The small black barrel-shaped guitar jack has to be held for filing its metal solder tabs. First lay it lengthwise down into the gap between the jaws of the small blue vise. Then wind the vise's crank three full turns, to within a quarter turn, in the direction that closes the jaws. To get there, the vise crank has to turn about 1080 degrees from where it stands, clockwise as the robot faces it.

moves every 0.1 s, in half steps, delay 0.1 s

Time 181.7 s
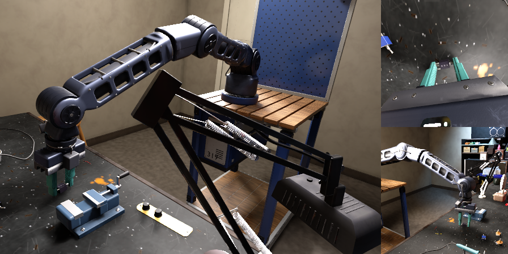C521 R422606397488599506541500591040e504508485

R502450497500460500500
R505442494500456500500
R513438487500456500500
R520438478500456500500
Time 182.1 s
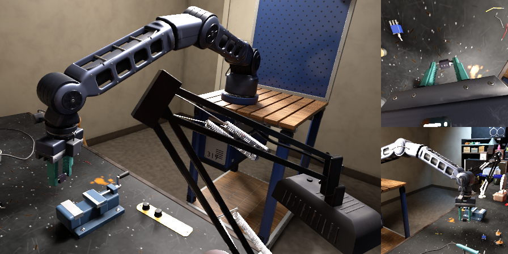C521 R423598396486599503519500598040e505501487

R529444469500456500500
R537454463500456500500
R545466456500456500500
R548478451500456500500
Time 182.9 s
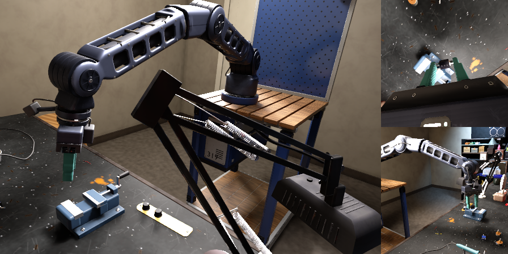C521 R437586382487599496467500594040e509495486

R545498456500456500500
R541500461500456500500
R534504466500456500500
R527512473500456500500
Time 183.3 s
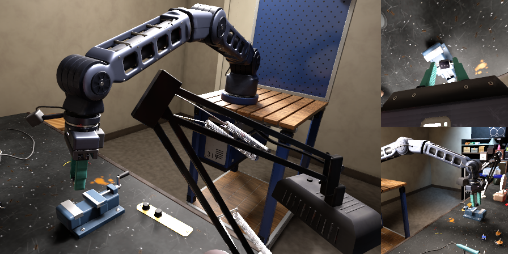C521 R444586374488599492443500582040e511498485

R518520484500454500500
R510522490500458500500
R502516497498470499500
hold
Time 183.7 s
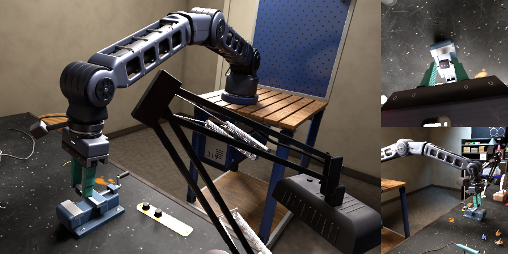C521 R447589371491599490424500565040e510501484

hold
hold
hold
R502512501
R502524501
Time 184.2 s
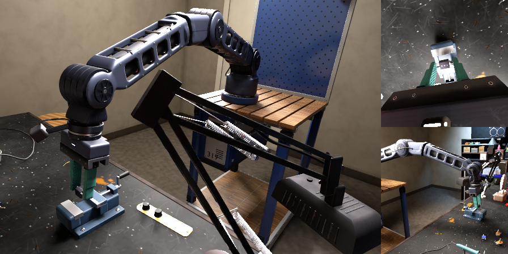C521 R447590371492599489421500562040e509501485

R502534501
R500532500
R500524500
R500518500
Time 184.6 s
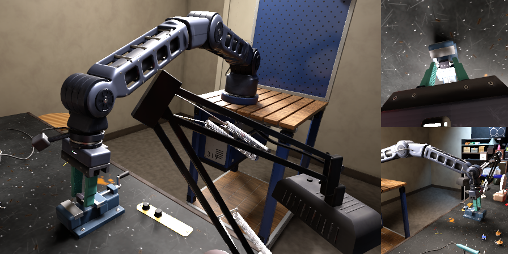C521 R447595371492599489421500562040e509503484

R500512500
R500508500502500501518
hold
hold
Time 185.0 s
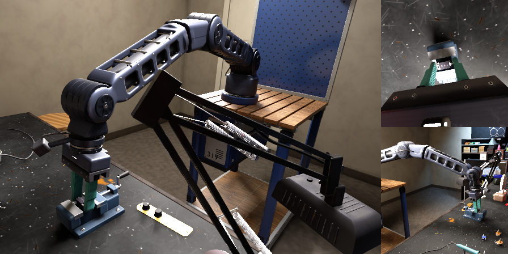C521 R447597371491599489421500562040e509504484

hold
R500500500
hold
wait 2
R500476500
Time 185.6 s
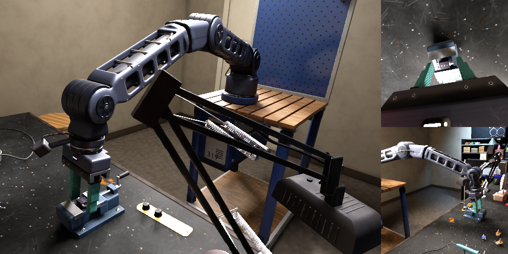C521 R447597371491599489421500562058e509505483

R503454505
R518434522
R535436546
R554452570502500497500
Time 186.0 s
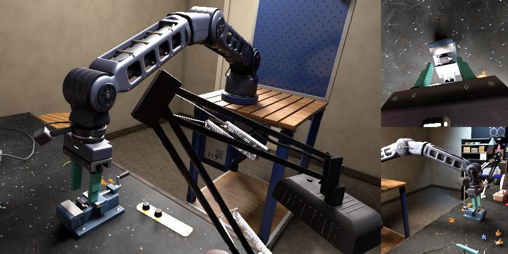C521 R449590373491599489421500562058e510500485

R566474587508500493478
R569496590513500490500
R564506583513500490500
R549520564513500490500
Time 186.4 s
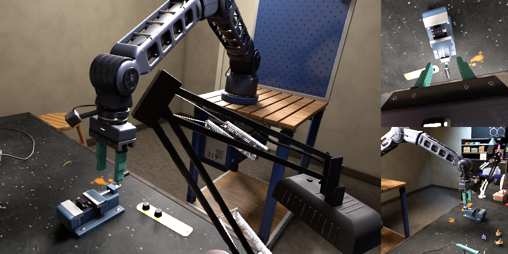C521 R460586387495600493421500562058e515478491

R535532546513500490500
R519540525
R509536512
R500522503
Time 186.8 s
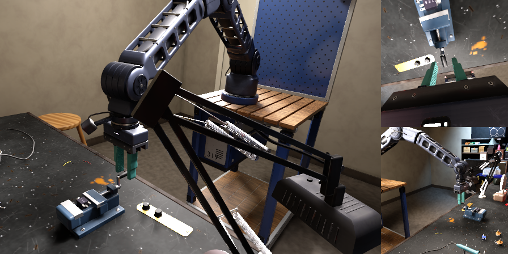C521 R466591395500600500421500562036e516473493

hold
hold
R500500500500500500464
hold
hold
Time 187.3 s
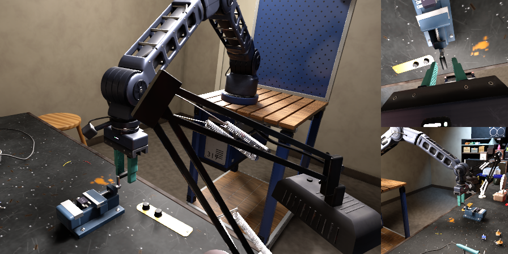C521 R465593395500600500421500562036e516475493

hold
hold
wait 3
R486506512500500500505
R471516523
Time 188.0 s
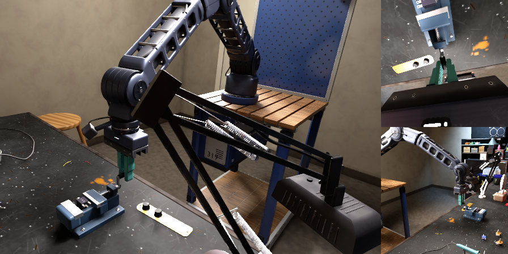C521 R466593395500600500421500562012e516475493

R463532527
R469548524
R491556508
R505558497
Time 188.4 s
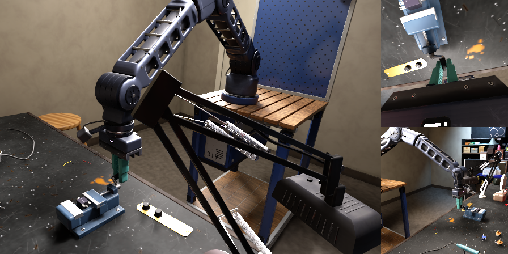C521 R461598398500600500421500562012e513476494

R525550481
R542536469
R554512461
R559486457
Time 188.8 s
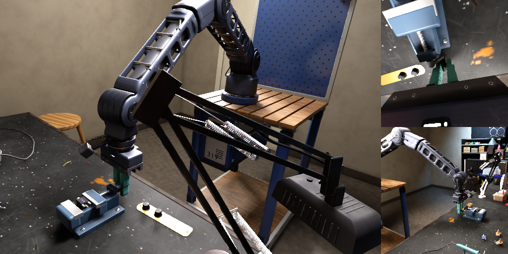C521 R463607396499600501421499562012e513481491

R543460468
R530446478
R512438491
R493438505
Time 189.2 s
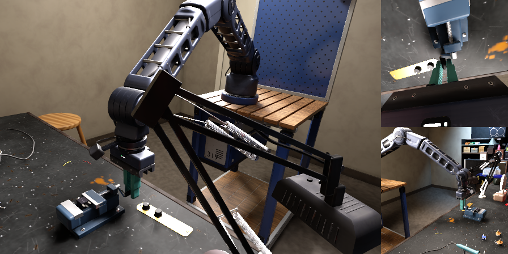C521 R471602391500600500421500562012e517481489

R474448520
R458464531
R449488539
R445512541
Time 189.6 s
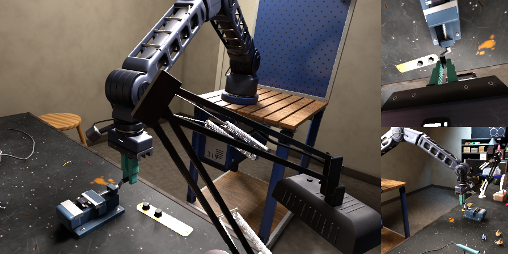C521 R467593393500600500421500562012e517476492

R461534530
R471548523
R491556508
R505560497
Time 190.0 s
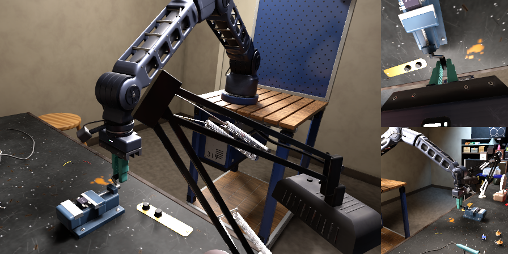C521 R461598398500600500421500562012e513476494

R525550481
R542536469
R551512461
R555488459
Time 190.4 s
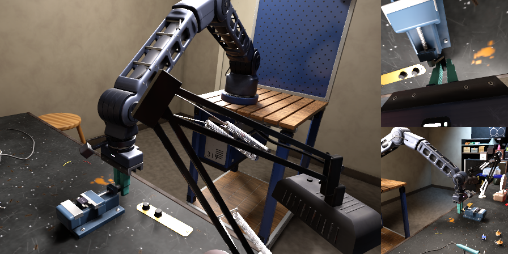C521 R463607396499600501421499562012e513481491

R543462468
R530446478
R512438491
R493438505
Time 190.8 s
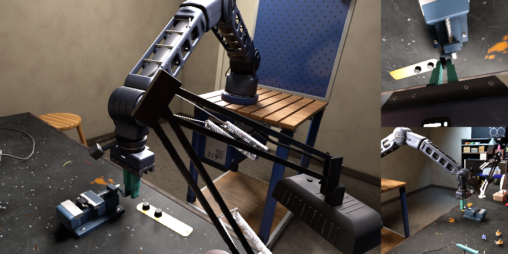C521 R471602391500600500421500562012e517481488

R474450520
R458466531
R447488542
R444516542
